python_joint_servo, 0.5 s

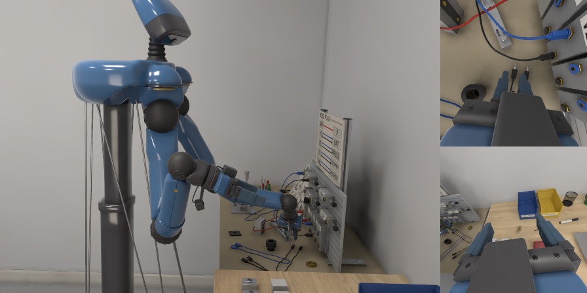R joints 72 9 139 69 -103 -33, 377 -468 448, 92 13 -37, 14 -99 0, 94. L joints -11 23 62 -33 -81 85, 604 237 65, 19 52 -83, 94 -34 0, 24. Torso joints 770. Base. Camera 282 -1645 785, -1 99 -17, 100 1 3
right.servo_j([1.252, 0.164, 2.417, 1.213, -1.801, -0.571])
right.gripper.move(0.094)
left.servo_j([-0.194, 0.408, 1.074, -0.584, -1.412, 1.488])
left.gripper.move(0.024)
torso.move(0.770)
base.move(0.000, 0.000, 0.000)

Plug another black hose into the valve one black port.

right.servo_j([1.254, 0.164, 2.417, 1.214, -1.801, -0.572])
left.servo_j([-0.171, 0.465, 0.858, -0.596, -1.260, 1.544])
